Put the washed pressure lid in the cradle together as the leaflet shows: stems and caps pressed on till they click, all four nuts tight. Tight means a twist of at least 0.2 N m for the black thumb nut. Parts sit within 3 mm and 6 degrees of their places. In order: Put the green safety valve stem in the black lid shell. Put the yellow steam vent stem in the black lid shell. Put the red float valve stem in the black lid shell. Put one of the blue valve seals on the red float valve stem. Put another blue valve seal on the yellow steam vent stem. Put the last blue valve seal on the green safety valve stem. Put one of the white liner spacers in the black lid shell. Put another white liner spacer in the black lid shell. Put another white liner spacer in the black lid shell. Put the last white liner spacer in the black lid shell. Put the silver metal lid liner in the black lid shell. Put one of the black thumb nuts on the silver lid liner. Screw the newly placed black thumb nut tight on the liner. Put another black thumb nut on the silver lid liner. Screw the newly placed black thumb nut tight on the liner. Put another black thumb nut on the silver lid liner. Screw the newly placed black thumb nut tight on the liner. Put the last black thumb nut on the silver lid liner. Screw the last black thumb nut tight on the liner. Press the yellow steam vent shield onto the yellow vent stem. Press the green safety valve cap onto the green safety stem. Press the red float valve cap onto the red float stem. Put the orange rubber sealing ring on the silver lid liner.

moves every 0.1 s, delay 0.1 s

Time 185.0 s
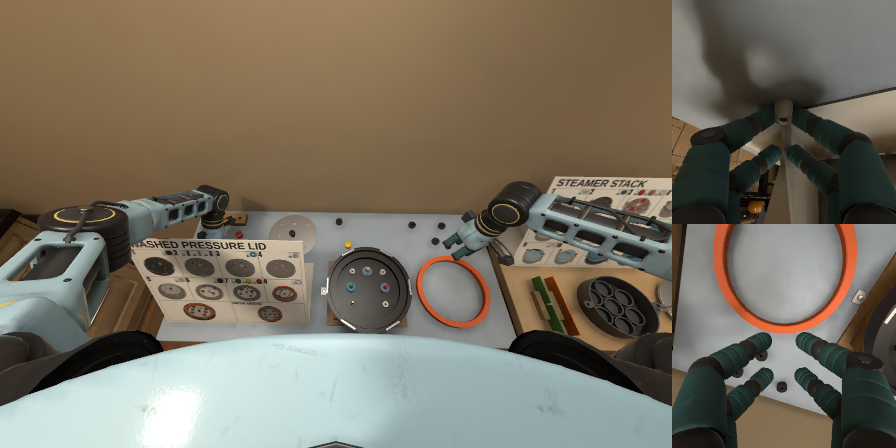C561 R580641310500600501408500462020t519482631i519518631m481518631r481482631e620555252 L394673317476583450590501457011t518513631i519486631m481492628r481509629e399577288 E500560

Li500508497m500500501r500501500
Lt500495499i500507498m500499501r500502501
Lt500496499i500505498m500498501r500503501
Lt500497499i500504499m500497501r500502501
Lt500498499i500504499m500497501r500502501
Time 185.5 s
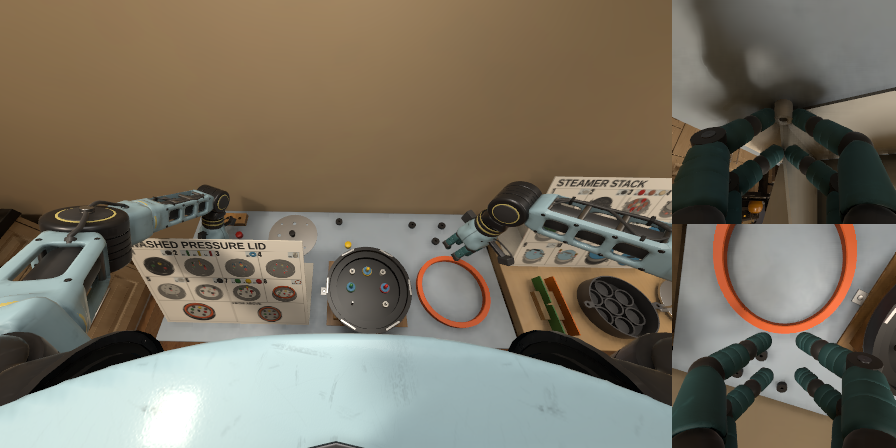C561 R580641310500600501408500462020t519482631i519518631m481518631r481482631e620555252 L394673317476583450590501457011t518513631i519486631m481492629r481509629e400577288 E500560

Lt500497499i500505498m500499500r500500501
Lt500494498i500510496m500504498r500495498
L500499499499501499500t500490497i500515494m500509496r500490496
L500498500t500490496m500509496r500491496
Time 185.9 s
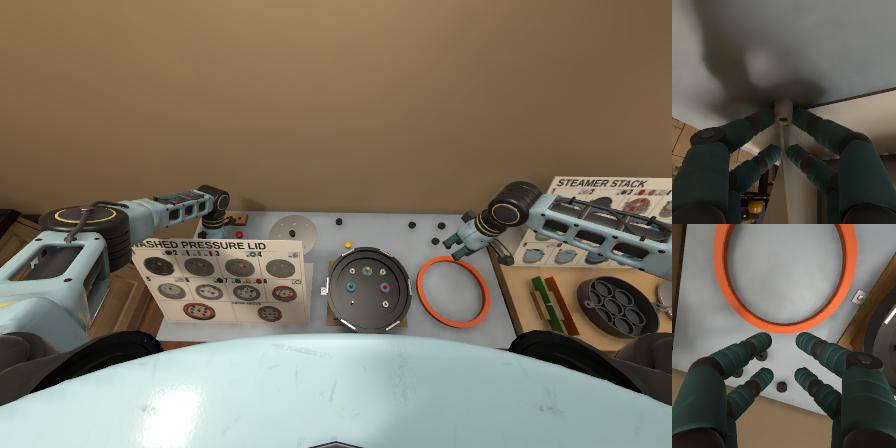C561 R580641310500600501408500462020t519482631i519518631m481518631r481482631e620555252 L394673317476583450590501457011t518513631i519486631m481491629r481509630e400577288 E500560

L501497501t500490496i500516494
L501494502r500495497
L501490503
L502485506
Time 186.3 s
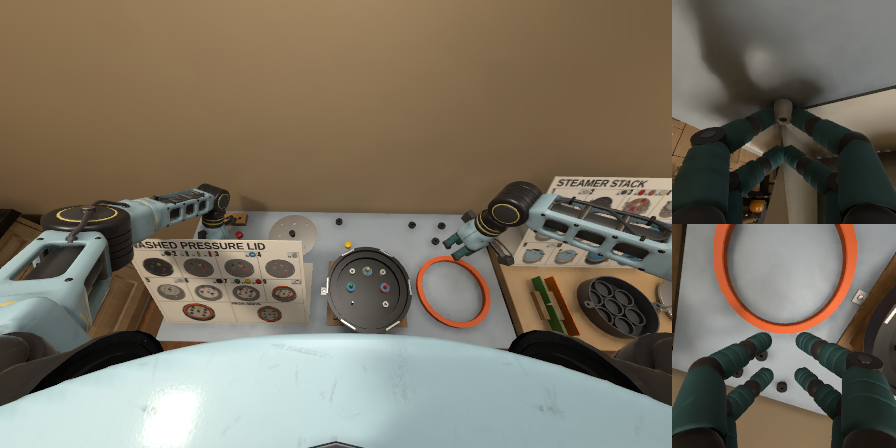C561 R580641310500600501408500462020t519482631i519518631m481518631r481482631e620555252 L395673318476583449590499457010t518512631i519486631m481495627r481505628e400577288 E500560

L505482507e499489505
L513480505
L525479503
L542481502
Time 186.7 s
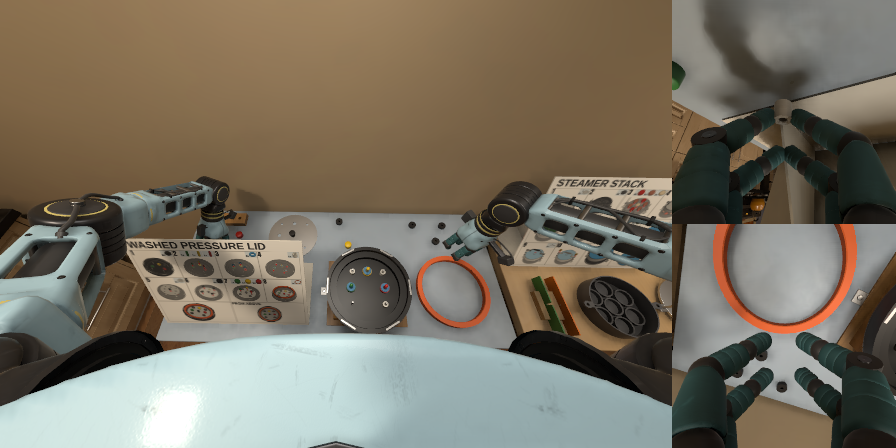C561 R580641310500600501408500462020t519482631i519518631m481518631r481482631e620555252 L397667320476583449590500456010t518512631i519486631m481494628r481506628e399573289 E500560

L556484502500501500500
L567488503e523499515
L572490503500502500500e531501518
L575491502500502500500e536503518
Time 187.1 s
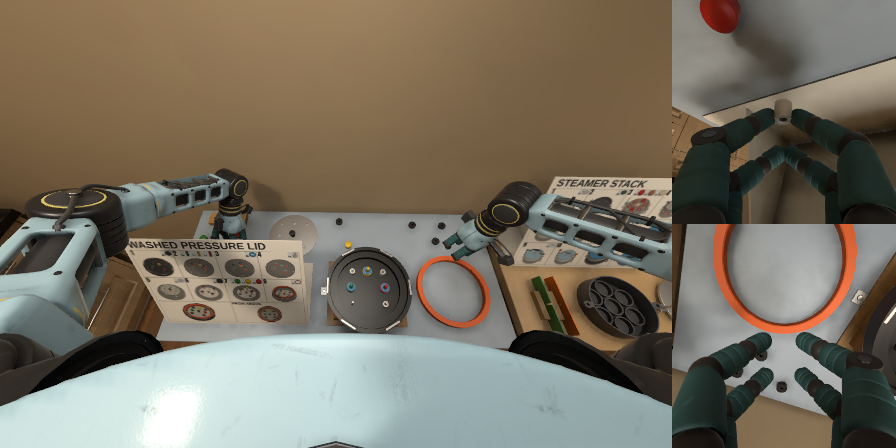C561 R580641310500600501408500462020t519482631i519518631m481518631r481482631e620555252 L414661321475583450590500456010t518512631i519486631m481494628r481506628e402571292 E500560

L576492502500503500500e542506517
L576492501e546506515
L576491499500503499500
L575490499500503499500
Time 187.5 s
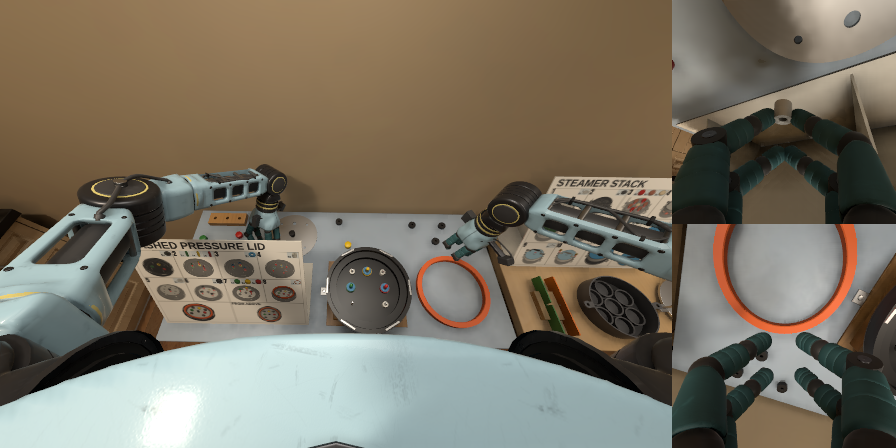C561 R580641310500600501408500462020t519482631i519518631m481518631r481482631e620555252 L437659322473583450588500453010t518512631i519486631m481494628r481506628e415573298 E500560

L573489499500503499500
L572489497500503500500
L571489491500503500500
L568490479500503500500e550500496
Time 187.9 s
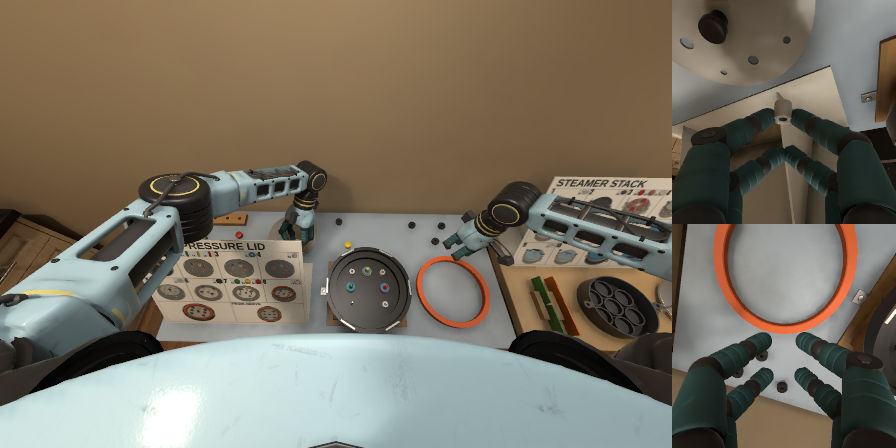C561 R580641310500600501408500462020t519482631i519518631m481518631r481482631e620555252 L463655322472583451587500450010t518512631i519486631m481494628r481506628e434575300 E500560

L562491466501503499500e536500497
L552492451501503499500e519501498
L543492440500503499500e508503497
L535492433500503499500e503505497
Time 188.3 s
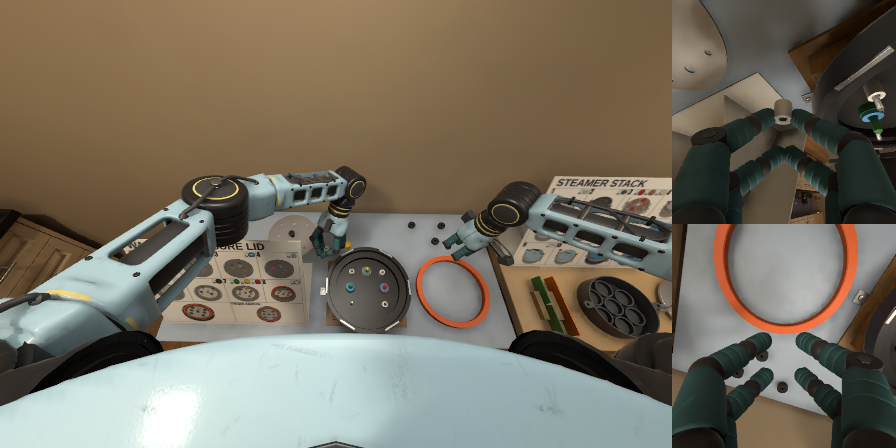C561 R580641310500600501408500462020t519482631i519518631m481518631r481482631e619555252 L489652312469583453584500446010t518512631i519486631m481494628r481506628e447575299 E500560

L529493432e503506497
L524495435499501500500
L520498441499501500500
L514502454
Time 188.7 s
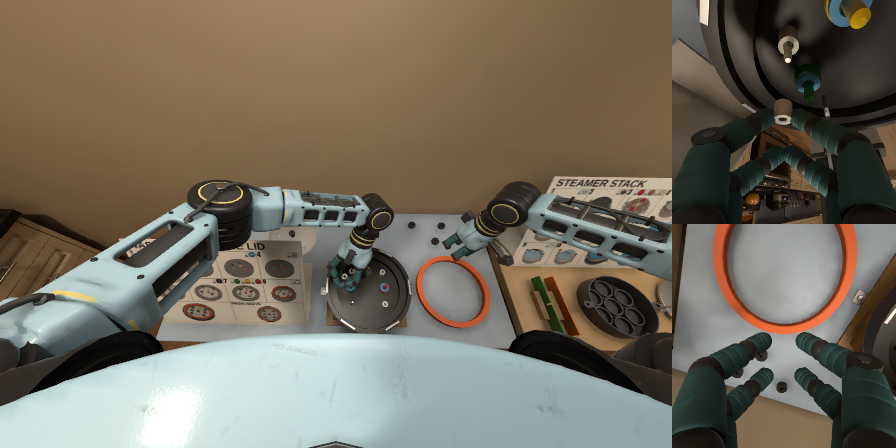C561 R580641310500600501408500462020t519482631i519518631m481518631r481482631e620555253 L501650290468583454583500444010t518512631i519486631m481494628r481506628e448577298 E500560

L509505467
L503505482
L500503492
hold
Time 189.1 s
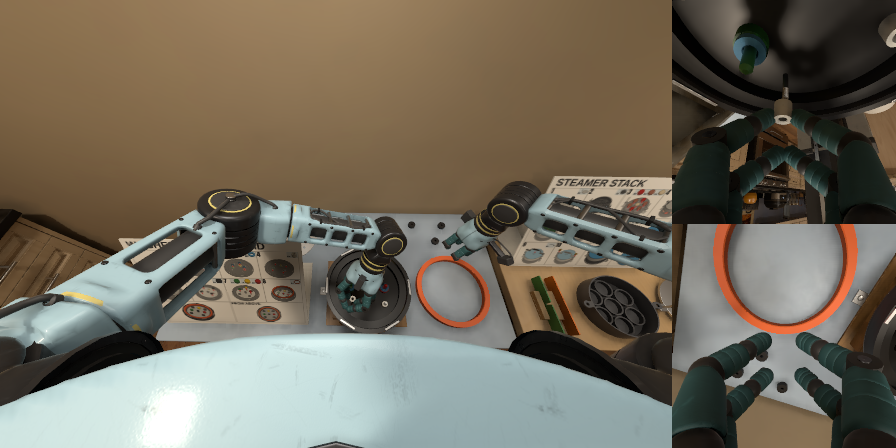C561 R580641310500600501408500462020t519482631i519518631m481518631r481482631e619555253 L504651278468583454582500443010t518512631i519486631m481494628r481506628e450580296 E500560

hold
hold
L499500499t500489495i500520491m500509496r500490495
L499502499t500488495i500521490m500510495r500489495
L499506499
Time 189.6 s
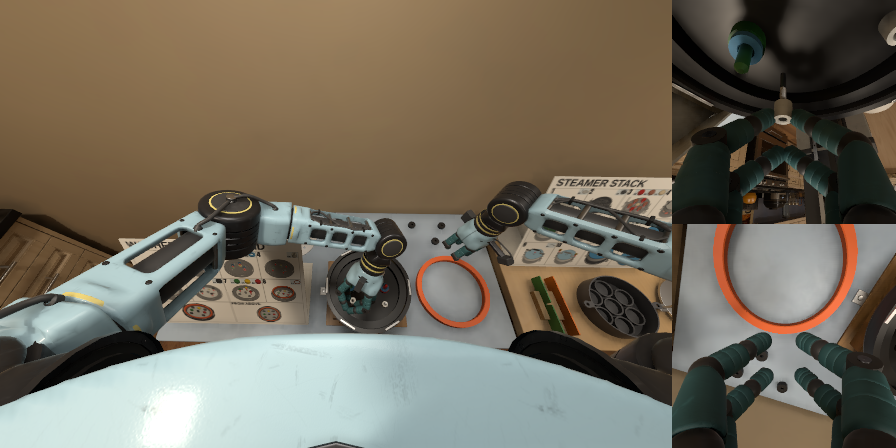C561 R580641310500600501408500462020t519482631i519518631m481518631r481482631e620555253 L505651277468583454582500443010t518512631i519486631m481495628r481506628e450580296 E500560

L499510499
L499512499
L500512499
L500513499
